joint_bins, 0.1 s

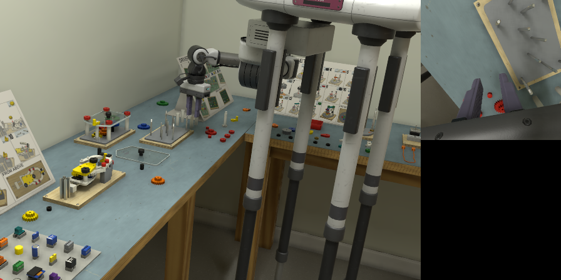R joints 85 84 -88 141 -92 95 -34, 535 -73 117, 0 1 -100, 100 0 0, 27. Torso joints 681. Base. Camera -516 1405 661, 51 -79 -34, -82 -57 9

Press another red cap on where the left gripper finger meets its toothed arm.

142 127 124 125 124 126 111 62 126 128 128 128
